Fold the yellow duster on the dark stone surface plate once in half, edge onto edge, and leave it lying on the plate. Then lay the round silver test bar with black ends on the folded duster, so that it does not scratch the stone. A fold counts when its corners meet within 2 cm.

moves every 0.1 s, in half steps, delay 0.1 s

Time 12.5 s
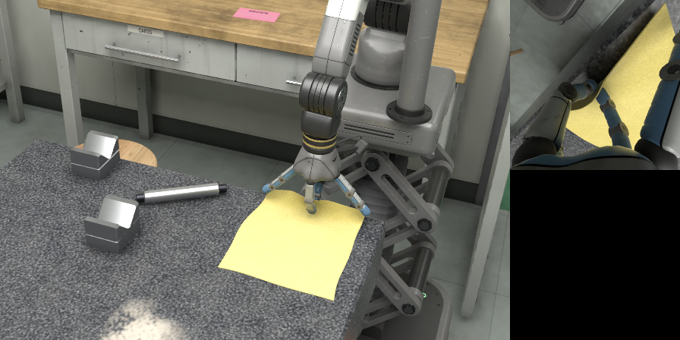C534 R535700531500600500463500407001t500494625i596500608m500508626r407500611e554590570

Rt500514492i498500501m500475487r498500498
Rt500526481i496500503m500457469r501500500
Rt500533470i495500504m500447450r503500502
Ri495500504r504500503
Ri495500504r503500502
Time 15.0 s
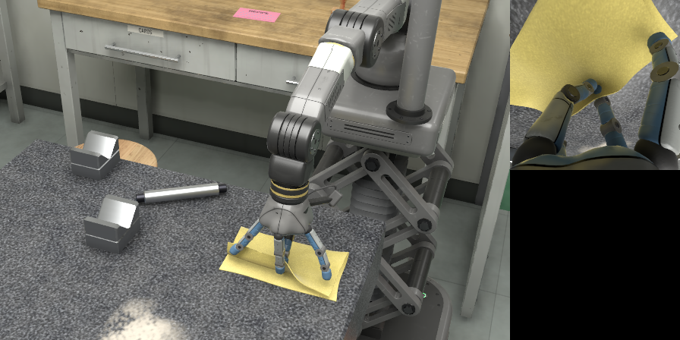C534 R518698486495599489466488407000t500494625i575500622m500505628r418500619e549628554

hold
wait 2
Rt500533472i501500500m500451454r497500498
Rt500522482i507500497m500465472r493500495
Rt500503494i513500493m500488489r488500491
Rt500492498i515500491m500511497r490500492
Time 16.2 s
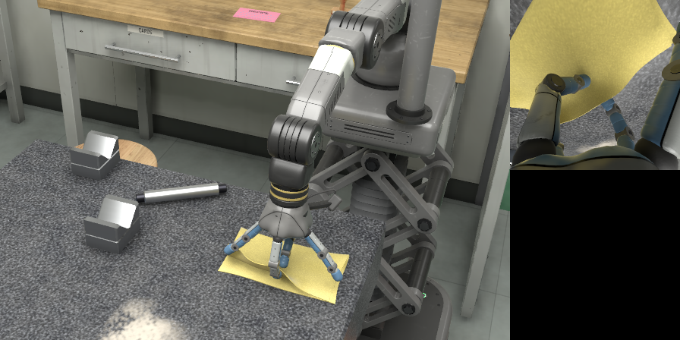C534 R518698485495599488466487407019t500484623i595500609m500516622r408500612e549628554

Rt500501500r497500497
Rr497500497
hold
Rr498500498
hold
hold
Rr498500498
hold
Rr496500496
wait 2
R499496494494500501500
R494492483489500505500
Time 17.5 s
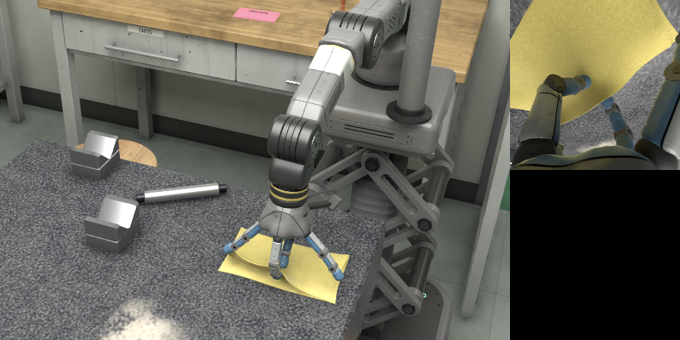C534 R518698485494599488466486407018t500485623i596500608m500516623r408500612e549627554

R493486479487500507500
R492480477487500507500
R495470481487500505500
R497460486490500502500
R498442492492500502500
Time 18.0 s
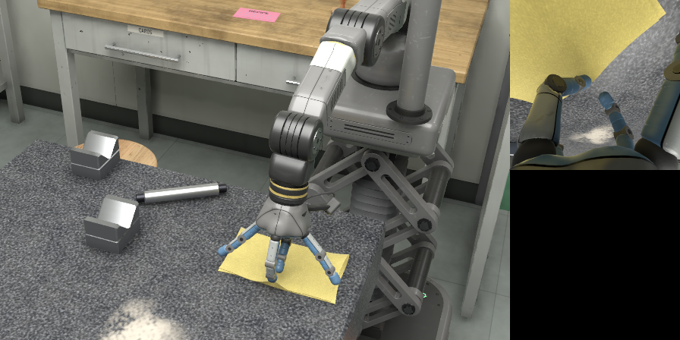C534 R516693479489597477467474409018t500485623i596500608m500516623r408500612e549624554

R498428499
R500434502499500502500
R500450502499500502500
R502472501
hold
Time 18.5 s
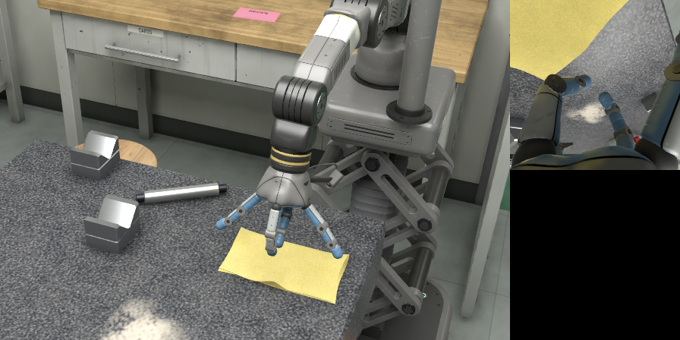C534 R515678477488596474467471410018t500485623i596500608m500516623r408500612e550618555

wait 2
Rr497500497
Rt500492504i497500503m500508503r499500500
Rt500473506i490500508m500526506r507500505
Rt500455503i482500512m500545503r515500509
Rt500454497i480500512m500548497r518500510
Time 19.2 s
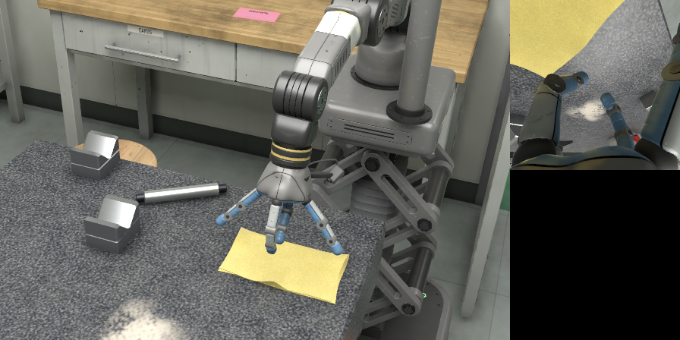C534 R515678477488596474467471410048t500468628i591500613m500530628r411500615e550618555

Rt500468495i485500508m500535494
Rt500483495
hold
hold
R489498521501502498500t500505500i493500500m500495499r507500500
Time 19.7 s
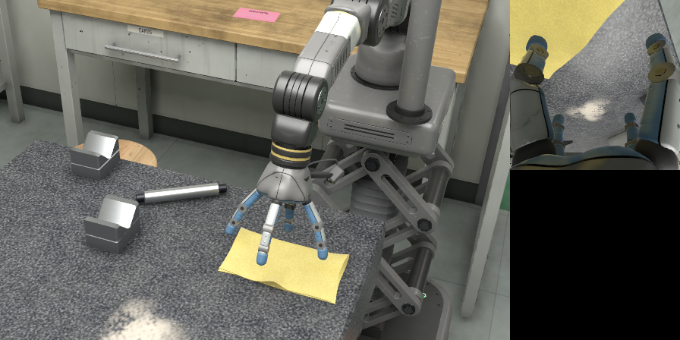C534 R515678477488596474467471410126t500427623i574500623m500571623r427500623e550618555

R475500539503502497500t500513500i487500500m500488500r513500500
R462502561505504497500i488500500m500488500
R451502576509506496500t500510500i488500500m500488500r511500500
R446502582511508495500t500506500i488500500m500488500r511500500
R446504582511508493500t500505500i488500500m500488500r511500500
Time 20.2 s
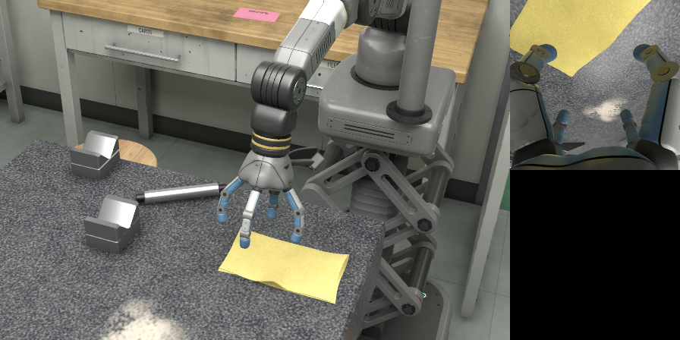C534 R506679491490597479463477410103t500441623i558500623m500557623r442500623e544608562

R445504584511508493500t500505500i488500500m500488500r511500500
R445504584509508496500t500506500i488500500m500488500r511500500
R445504584509508496500t500507500i488500500m500488500r512500500
R447504584511508495500t500509500i495500500m500495500r511500500
R445502584511508495500t500509500i495500500m500495500r505500500
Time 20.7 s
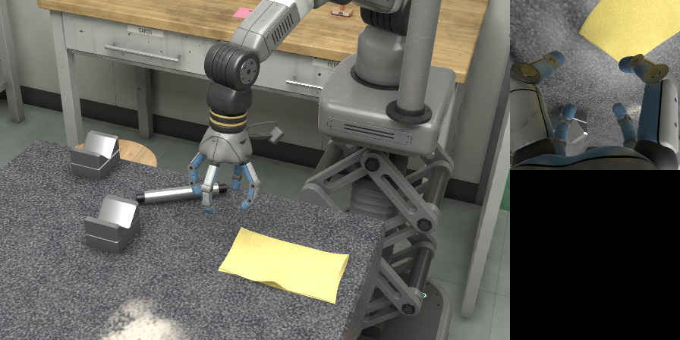C534 R490681514495599489455487412076t500451623i540500623m500540623r458500623e536604571

R444502582511508495500t500509500i497500500r504500500
R446504582511506495500t500502499i495500499m500495499r506500499
R449504577509506496500t500512497i479500494m500480494r521500494
R460504562507506496500t500504499i495500499m500495499r506500499
R474502544505504497500t500516497i482500495m500483495r516500495
